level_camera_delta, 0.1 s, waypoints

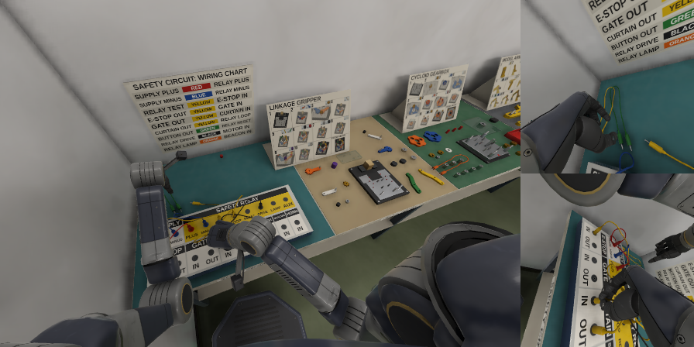R -114 625 202, 4 98 20, -98 0 18, 0, tips 15 40 123, 23 49 124, 6 57 125, -10 40 61, -21 39 56. L -341 575 388, 6 100 7, 75 0 -66, 12, tips 15 -27 125, 15 -66 126, 6 -43 74, -10 -40 66, -21 -39 59. Base. Head -11 52. Camera 708, 0 78 62, 100 0 0

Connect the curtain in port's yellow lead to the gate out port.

R501507499499500500500t500505499i499498500m500497499r500500498l501501499 L506499500500510499499t500501500i500501499m501500499r500500500l500500499 B500500500 E500500
